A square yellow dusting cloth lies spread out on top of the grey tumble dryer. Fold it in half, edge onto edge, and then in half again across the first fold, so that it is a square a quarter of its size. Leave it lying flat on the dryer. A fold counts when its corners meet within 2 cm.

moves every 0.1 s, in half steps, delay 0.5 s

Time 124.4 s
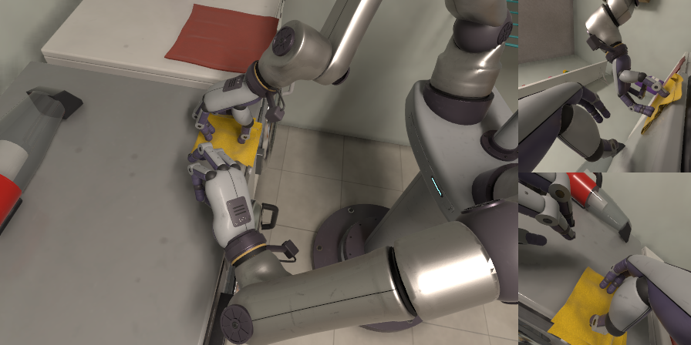C556 R488639363499600500402498518050t516518637i526585638m506585638r489531588 L480627330437544564501583444041t517477637i525420638m505420638r489469588

R504486500500500502500t500501500i500498500m500497499
R506478500502500510500t500505500i500496500m500495500
R514476496504500520500i500496500
R526476492506500528500t500505500i500496500m500496501
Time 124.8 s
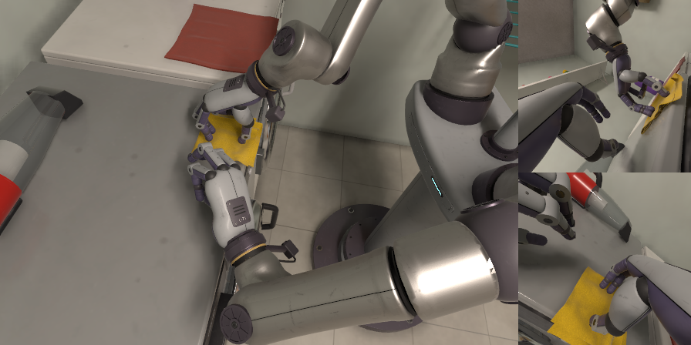C556 R489639363499600500402499518051t517518637i526585638m505585638r489531588 L480627330438544564501583444041t517477637i525420638m505420638r489469588

R538478490506500532500t500501499i500501500m500501500
R542484488506500532500t501515497i499493499m500493498r500499498
R546490488506500532500t499502500i500498500m500499500r500500501
R548498486506500532500t500506499i500497499m500496499r500500499
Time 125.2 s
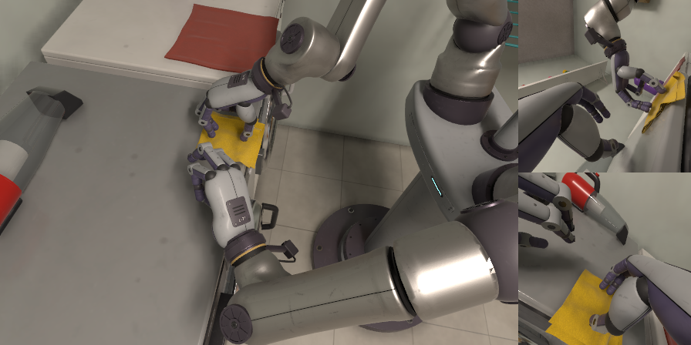C556 R490635362491600502402491518044t517520637i525582638m506580638r489531588 L480627330438544565501583444041t517477637i525420638m505420638r489469588

R548506488506500532500t499496501i500501501m500502501r500500501
R544518488508500532500
R536528490508500532500r500500501
R522538494508500532500
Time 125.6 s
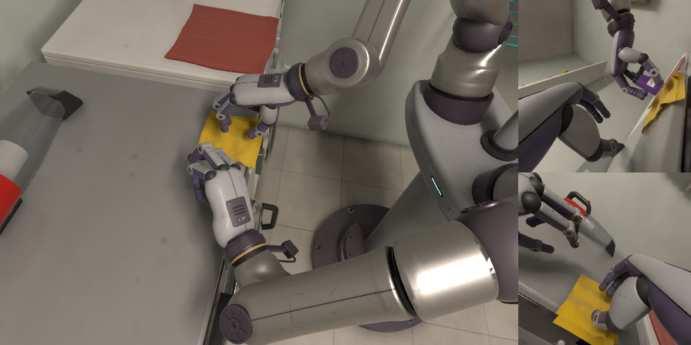C556 R498631360467594506407467517030t517530636i525577637m506576637r489530587 L480627330438544565501583444041t517477637i525420638m505420638r489469588

R512540498506502532500t500499500
R502534500506502528500
R498526500506500522500
R494520502504500512500
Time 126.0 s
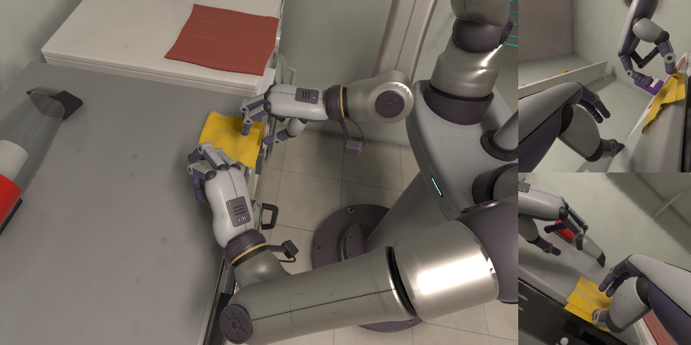C556 R506633358448585509416447515035t517526637i525578638m506577638r489530588 L480627330438544565501583444041t517477637i525420638m505420638r489469588

R494520502
R496512502500500502500
R498504500
hold
